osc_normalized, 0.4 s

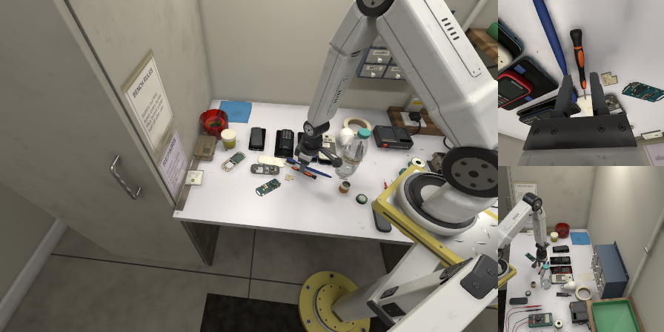R 432 -26 38, 0 0 -100, -36 93 0, 23. Camera 168 433 679, 48 -38 -79, -62 -78 0

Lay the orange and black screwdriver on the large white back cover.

[0.003, 0.003, -0.061, 0.000, 0.000, 0.000, 0.47]
